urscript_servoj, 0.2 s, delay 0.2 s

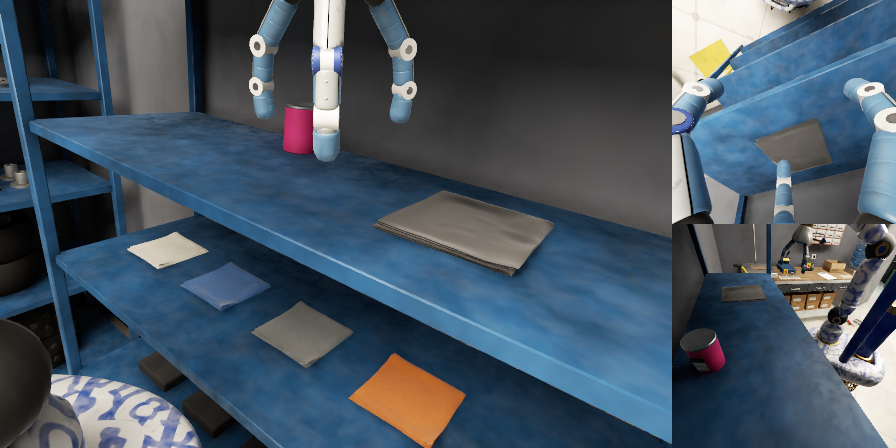R joints -4 -12 5 83 5 103 -71, 340 68 1377, 9 9 -99, 15 98 10, 125, tips 0 -70 147, 61 35 147, -61 35 147. Torso joints 591. Camera 295 -276 1424, 15 91 -39, 99 -13 10
servoj([-0.0702, -0.2082, 0.0788, 1.4535, 0.0917, 1.7935, -1.2477])
rq_move(31)
set_thumb([0.000, -0.070, 0.147])
set_index([0.061, 0.035, 0.147])
set_middle([-0.061, 0.035, 0.147])
set_torso([0.591])

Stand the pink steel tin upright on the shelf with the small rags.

servoj([-0.0878, -0.4378, 0.1205, 1.8491, 0.3219, 1.2804, -1.0213])
rq_move(41)
set_thumb([0.000, -0.069, 0.146])
set_index([0.058, 0.034, 0.146])
set_middle([-0.058, 0.034, 0.146])
